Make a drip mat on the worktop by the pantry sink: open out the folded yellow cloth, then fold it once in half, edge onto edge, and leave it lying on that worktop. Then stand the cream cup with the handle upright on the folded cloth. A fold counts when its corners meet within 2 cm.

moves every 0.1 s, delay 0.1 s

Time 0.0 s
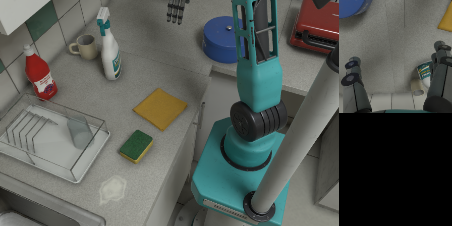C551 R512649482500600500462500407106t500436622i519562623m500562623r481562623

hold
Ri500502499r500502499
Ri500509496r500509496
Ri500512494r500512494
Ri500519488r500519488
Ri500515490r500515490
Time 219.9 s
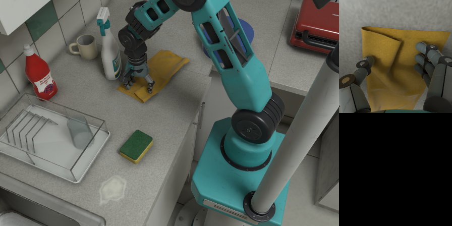C551 R475701441500600500410500544062t500459622i519536623m500536623r481536623

R500503500
R500503500m500504500r500504500
hold
R500501500
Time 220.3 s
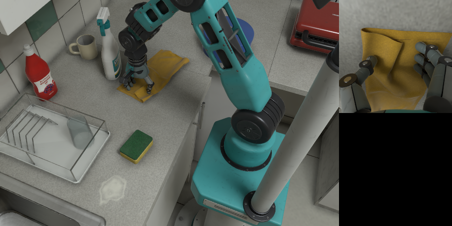C551 R475702441500600500410500544058t500463622i519536623m500536623r481536623

hold
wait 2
R500501500501500501500
R500503500501500503500
R500503500501500503500
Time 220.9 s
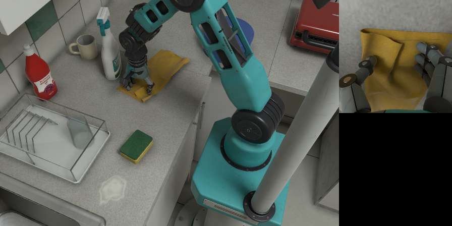C551 R475703441499600501410499544059t500462622i519537623m500536623r481536623

R500503500
hold
hold
R500502500
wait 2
Rt500496500i500504500m500504500r500504500
R499502501t500491500i500509500m500507500r500507500
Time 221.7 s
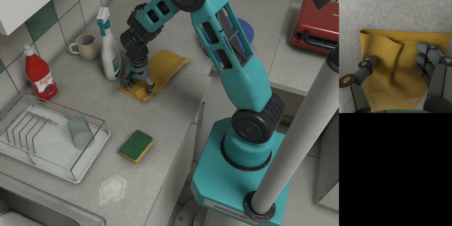C551 R475703441497600501410497544060t500462622i519537623m500537623r481536623

R498501501t500487499i500513499m500509500r500510500
R498501501t500487499i500511499m500507500r500507500
R497502501t500489499i500504500
R497501501t500492499i500499500
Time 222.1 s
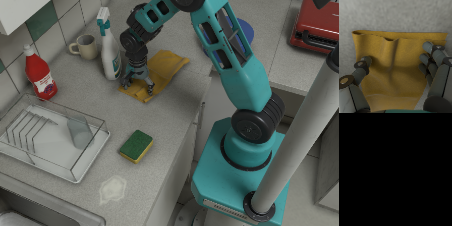C551 R474703442497600501410497544077t500453621i519548623m500545623r481545623

R497501501t500495499
R497501501
R498501501t500499500
Rt500501501
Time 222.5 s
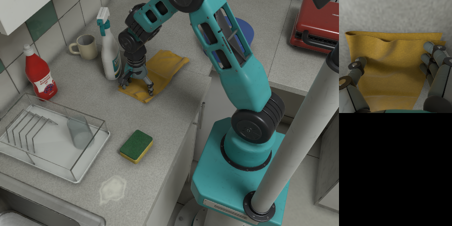C551 R473703442497600501410497544085t500446620i519547623m500546623r481546623

Rt500503501r500502500
Rt500504501m500501500
Rt500505501
Rt500505501
Rt500506501r500501499
Rt500506501
R499501499t500506501
R499501494501499501500t500506501
R498501487501497501500r500500501
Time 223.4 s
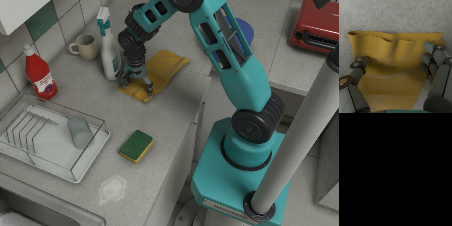C551 R473703442497600501410497544082t500450621i519547623m500547623r481547623

R498502481500496501500
R497502477500496500500
R497502476500497500500r500499500
R497501476500497501500
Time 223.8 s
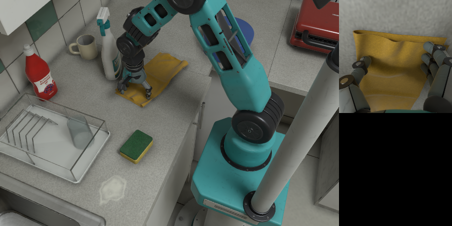C551 R472703435497600501408497540078t500454622i519547623m500547623r481547623

R498501477500496501500
R498501478500496501500t500500501
R497501480500497501500t500499500
R498501484500498501500
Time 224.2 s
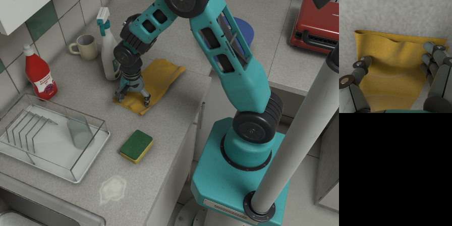C551 R471703425497600501406497535077t500454622i519547623m500547623r481546623

R499501491t500499500
Rt500499500
R500501499t500499500
Rt500499500
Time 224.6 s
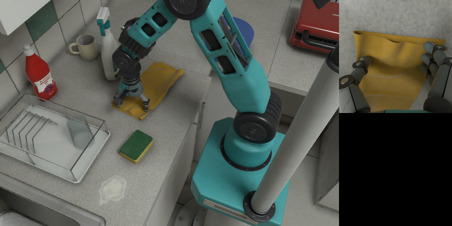C551 R470703421497600501406497533079t500453622i519547623m500547623r481546623

R500499500500500500500
R500494500t500498500
R500488500
R502481502500501500500t500499500
R504476505500503500500
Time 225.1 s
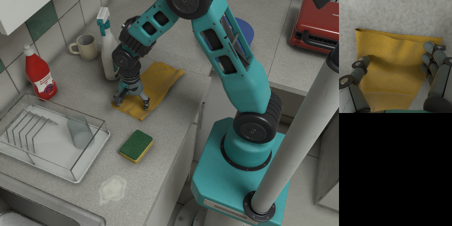C551 R471701421497600501406497533080t500452622i519547623m500547623r481546623

R506474507500505499500
R507475507500505498500
R507478507500505498500
R505483506500505499500
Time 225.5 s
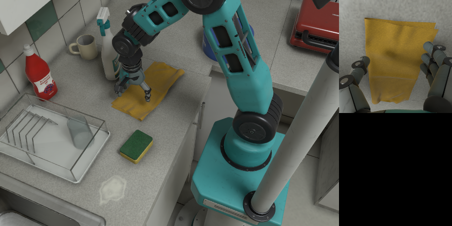C551 R473690424498600501408498539080t500452622i519547623m500547623r481547623

R503489504
hold
hold
hold
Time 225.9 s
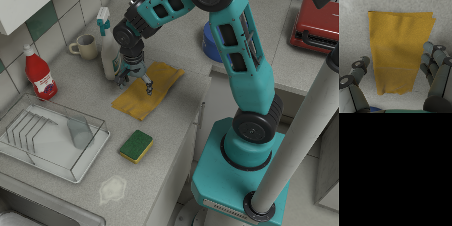C551 R474685425499600501410499543080t500452622i519547623m500547623r481547623

R505502511
R510503523499501499500
R514503533499502500500
R516504538500502500500
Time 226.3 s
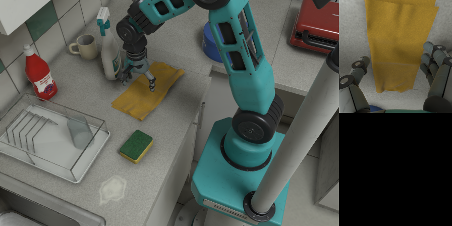C551 R477686432500600500410500544080t500452622i519547623m500547623r481547623

R518504541501502500500
R518504542500502500500
R517504541500502500500
R516504537
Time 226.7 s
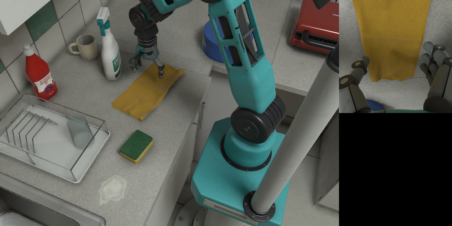C551 R484688450499600500411500546080t500452622i519547623m500547623r481547623

R514503533501502500500
R513503530
R510503524500501500500
R509502520
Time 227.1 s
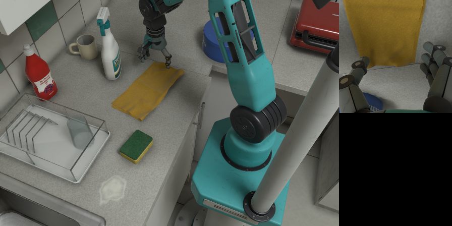C551 R490689463499600500412499548080t500452622i519547623m500547623r481547623

R505501512
hold
hold
hold
R506505498500499500500t500498500i500502500m500502500r500502500
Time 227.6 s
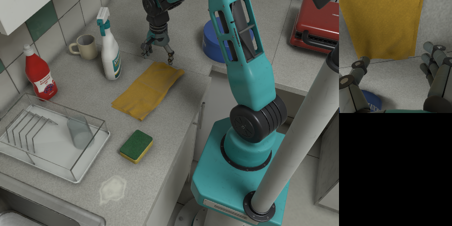C551 R492689468499600500413499548080t500452622i519547623m500547623r481547623

R511509496501498500500t500496500i500504500m500504500r500504500
R514511496501497501500
R514512496500497501500
R514513496500497501500
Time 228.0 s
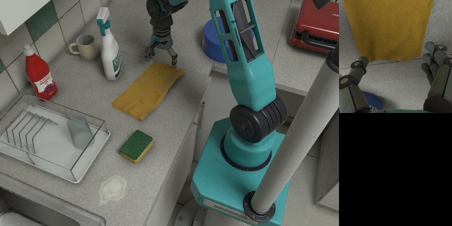C551 R496692467499600501411498546086t500449622i519550623m500550623r481549623

R511512496501497501500
R506510498
R503510499
R501509500
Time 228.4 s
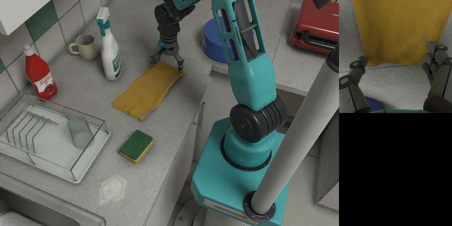C551 R500698465497600502410497543087t500448622i519551623m500550623r481550623

R499506501
R498505501
R497505501
R497504501
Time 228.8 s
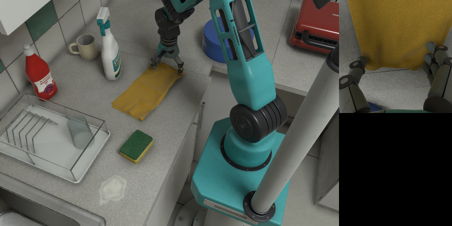C551 R500701465498600502410497543088t500448622i519551623m500550623r481550623

R497504501
R498504501
R499504501
R500503500
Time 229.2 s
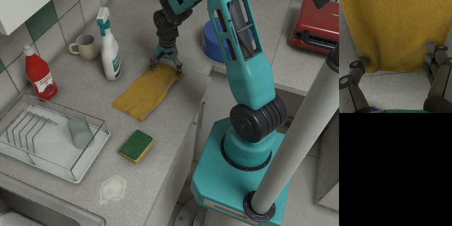C551 R499703466498600502410497543088t500448622i519551623m500550623r481550623

R500502500
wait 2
Rt500499500i500502500m500502500r500502500
R499501499t500495500i500505500m500505500r500506500
R498501499t500494500r500505500
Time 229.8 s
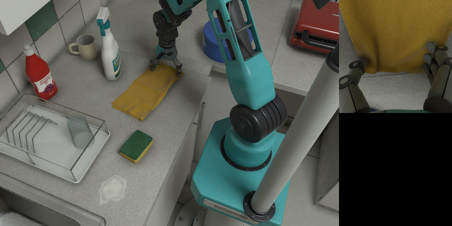C551 R499703466498600502410497543089t500447622i519551623m500551623r481551623

R497502499
R497501499t500496499
R498501499
Rt500499500
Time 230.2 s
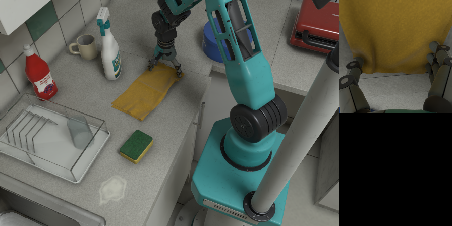C551 R498703466498600502410497543099t500441621i519555623m500555623r481555623

R499501500
Rt500501500m500501500
Rt500502500
Rt500503501
Rt500503501
R500501500t500503501
R500499500t500504501
R500493500m500500499
R499486501
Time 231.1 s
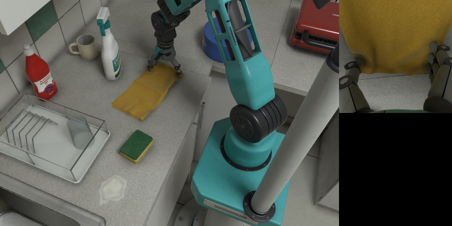C551 R497703466498600502410497543100t500441621i519555623m500556623r481556623

R496479505499502500500t500501500
R492476509499504499500t500499500
R491477511499505498500t500499500
R492481511499504499500m500500501
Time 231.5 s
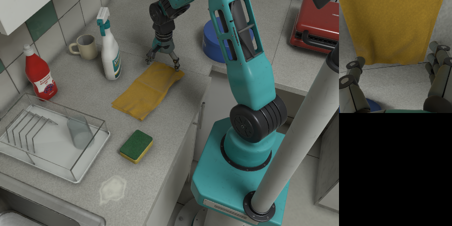C551 R496695468498600501411498545097t500444622i519555623m500556623r481556623

R495489507499503499500
hold
R499500500500500500500
hold
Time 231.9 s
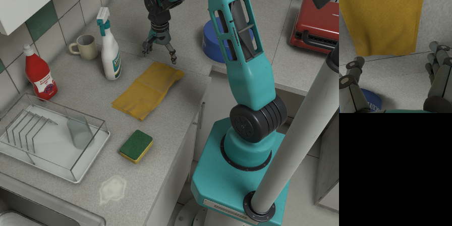C551 R493690470500600500413500549098t500443622i519555623m500556623r481556623

R499500502500501501500t500502500i500498500m500499500r500499500
R495496513497510504500t500503501
R490492525494520507500t500507502i500496501m500498501r500497501
R486490533491527510500t500501500i500499500m500499500r500499500
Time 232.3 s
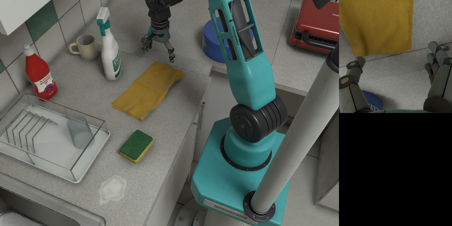C551 R492689474496600497419498558096t500445622i519554623m500555624r481555623

R483488537490531512500t500502500i500498500r500499500
R480488538489532513500t500505501i500497501m500497501r500497501
R475489536489531514500t500498499i500501500m500502499r500501499
R466490534491524516500i500502500m500500499r500501499
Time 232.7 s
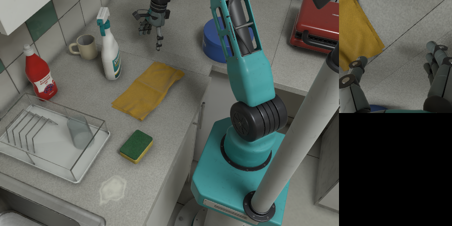C551 R483683489476596488452499588090t500448623i519551624m500553624r481552624

R457491533493517519500
R452492529494512521500
R449493526495511521500
R448495517495510519500
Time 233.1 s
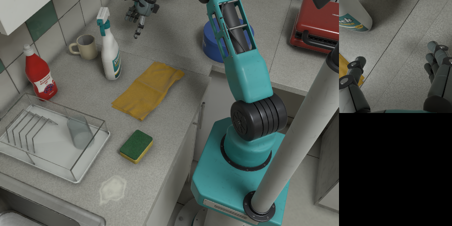C551 R464679503448585488475499597094t500445622i519553624m500553623r481554623

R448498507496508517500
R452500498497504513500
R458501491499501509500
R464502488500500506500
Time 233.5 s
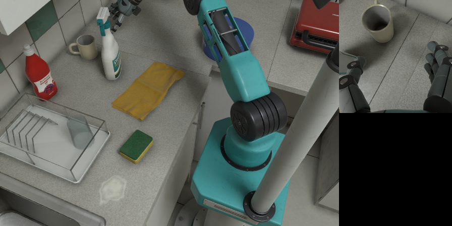C551 R443678504431571488484501599094t500445622i519553623m500553623r481554623

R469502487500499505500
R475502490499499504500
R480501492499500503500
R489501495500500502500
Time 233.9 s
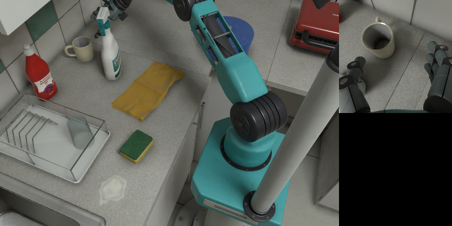C551 R431679499426566487483500599094t500445622i519553623m500553623r481554623

hold
hold
R495504495500498501500t500499500i500502499m500501500r500501500
R489507490500496501500t500497500i500504499m500503500r500503500
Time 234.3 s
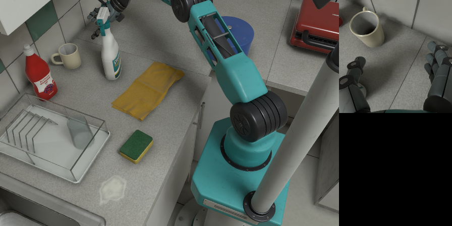C551 R429679498425565487483500599094t500445622i519553623m500553623r481554623

R485509487500494501500i500503500
R485509486500494502500
R486510485499494502500
R487510486499494501500
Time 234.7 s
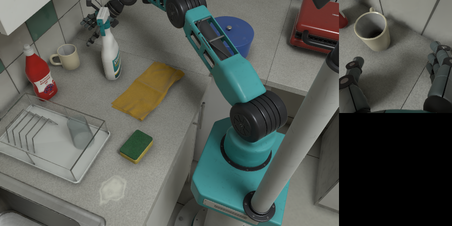C551 R423683492425564481475500597100t500442621i519557623m500557623r481557623

R486510486500495501500
R486510485500496501500
R488511484500496500500
R488512485500496500500
